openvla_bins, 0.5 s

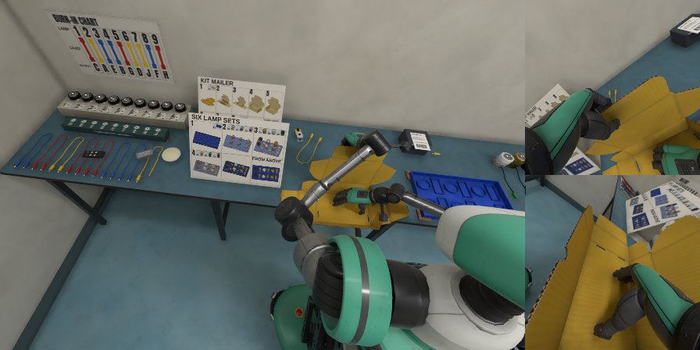R 375 145 1059, -5 53 85, -93 -34 16, 96, tips 16 -10 122, 21 106 124, 3 106 125, -13 107 121, -28 105 102. L 350 -77 928, -4 53 85, -7 84 -53, 0, tips 18 -44 123, 26 -56 125, 4 -58 122, -12 -58 120, -27 -60 109. Base. Camera 1746, 5 -57 -82

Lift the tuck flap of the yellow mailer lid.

129 121 133 128 128 128 255 127 128 129 128 128 128 128 128 128 128 128 128 128 128 128 129 120 133 128 128 128 0 127 128 128 128 128 127 128 128 128 128 128 128 128 130 127 118 128 128
